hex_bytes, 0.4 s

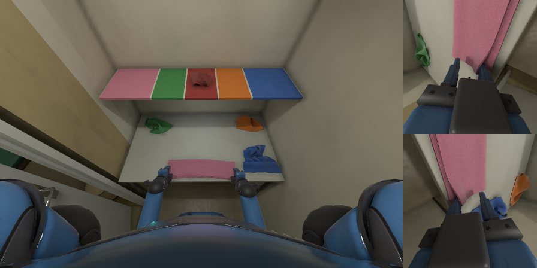R 215 837 291, 1 75 66, 0 -66 75, 45. L -213 839 307, 0 76 66, 0 66 -76, 45. Base. Head 0 54. Camera 1697, 0 81 58, 100 0 0

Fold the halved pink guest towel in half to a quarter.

7FF6FA70E84381280F84980190370D7BC7FF7FF859800800800800800
